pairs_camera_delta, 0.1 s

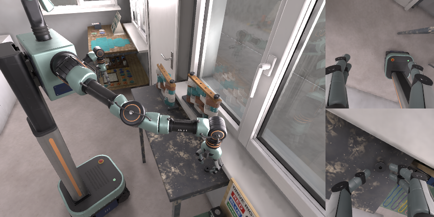R 202 256 865, 1 78 63, 74 42 -53, 42, tips 0 -30 145, 12 29 147, -12 29 147. L -476 -238 1572, 0 78 62, 65 47 -59, 126, tips 0 75 145, 12 -74 147, -12 -74 147. Base. Camera 782, 0 -78 -62

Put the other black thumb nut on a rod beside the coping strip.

R: position x=-1 y=+0 z=+1 rotation rx=+0.0 ry=-0.1 rz=+0.0 grip=+1 thumb thumb_x=+0 thumb_y=+0 thumb_z=+0 index index_x=+0 index_y=+0 index_z=+0 middle middle_x=+0 middle_y=+0 middle_z=+0 | L: position x=+0 y=+0 z=+0 rotation rx=-0.1 ry=+0.1 rz=+0.0 | base forward=+0 left=+0 turn_left=+0.0
